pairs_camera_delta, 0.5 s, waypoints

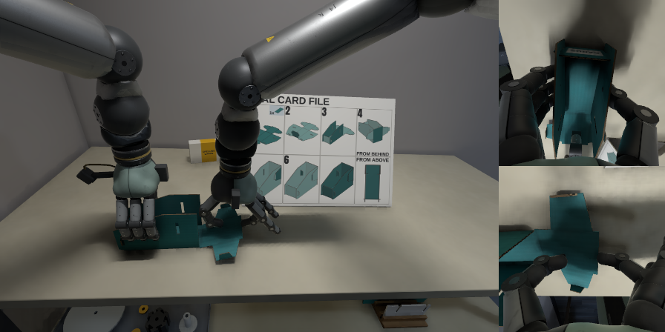R -39 134 511, -8 86 51, 99 2 13, 37, tips 0 -28 129, 23 103 129, 0 27 131, -23 98 133. L -212 112 479, -6 86 51, -11 -51 85, 59, tips 0 38 144, 23 -38 147, 0 -38 147, -23 -39 147. Base. Camera 409, 6 -86 -52

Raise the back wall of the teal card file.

R: position x=-3 y=-4 z=-2 rotation rx=+0.0 ry=-0.1 rz=+0.1 grip=-15 thumb thumb_x=+0 thumb_y=+0 thumb_z=+0 index index_x=+0 index_y=+0 index_z=+0 middle middle_x=+0 middle_y=-7 middle_z=-2 ring ring_x=+0 ring_y=+1 ring_z=-1 | L: position x=+1 y=+4 z=+2 rotation rx=+0.0 ry=+0.1 rz=-0.1 grip=-15 thumb thumb_x=+0 thumb_y=-18 thumb_z=-3 index index_x=+0 index_y=+13 index_z=-2 middle middle_x=+0 middle_y=+11 middle_z=-2 ring ring_x=+0 ring_y=+7 ring_z=+0 | base forward=+0 left=+0 turn_left=+0.0
